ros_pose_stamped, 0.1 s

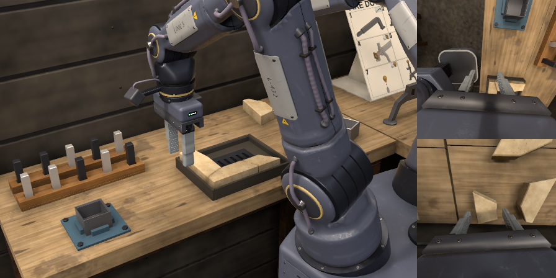R 625 -270 59, 0 0 -100, -1 100 0, 72. L 355 282 150, 0 0 -100, 100 -10 0, 50. Base. Camera -380 748 644, 71 -52 -47, -60 -80 -3
right_pose: {position: {x: 0.6247, y: -0.2698, z: 0.0586}, orientation: {x: 0.006, y: -1.000, z: 0.000, w: 0.002}}
right_gripper: {position: 0.0720}
left_pose: {position: {x: 0.3547, y: 0.2818, z: 0.1504}, orientation: {x: 0.741, y: 0.672, z: 0.000, w: 0.003}}
left_gripper: {position: 0.0498}
base: {forward: 0.0000, left: 0.0000, turn_left: 0.000}

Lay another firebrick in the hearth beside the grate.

right_pose: {position: {x: 0.6248, y: -0.2700, z: 0.0585}, orientation: {x: 0.006, y: -1.000, z: -0.001, w: 0.002}}
left_pose: {position: {x: 0.3522, y: 0.3234, z: 0.1561}, orientation: {x: 0.740, y: 0.672, z: 0.001, w: 0.001}}
